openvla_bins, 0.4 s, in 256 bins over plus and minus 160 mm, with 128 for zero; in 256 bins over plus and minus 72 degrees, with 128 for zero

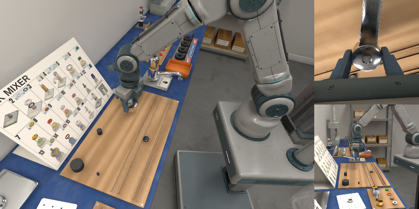R -109 2 721, -9 66 75, 54 -60 59, 49. Camera 641, 9 -66 -75

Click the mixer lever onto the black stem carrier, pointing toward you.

135 107 130 126 143 145 91
